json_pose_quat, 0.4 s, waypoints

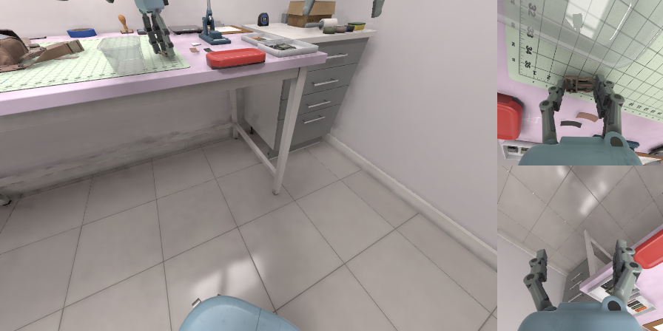R 635 1 114, -5 0 -100, 0 100 0, 104. L 658 478 21, 6 0 -100, 41 91 3, 51. Camera 153 27 144, 66 23 -72, 33 -95 0
{"right": {"position": [0.635, 0.001, 0.114], "rotation": [0.025, 0.000, -1.000, -0.001], "gripper": 0.104}, "left": {"position": [0.658, 0.478, 0.021], "rotation": [0.030, 0.207, 0.978, 0.007], "gripper": 0.051}}

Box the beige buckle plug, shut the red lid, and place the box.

{"left": {"position": [0.649, 0.476, 0.023], "rotation": [0.034, 0.232, 0.972, 0.006], "gripper": 0.045}}
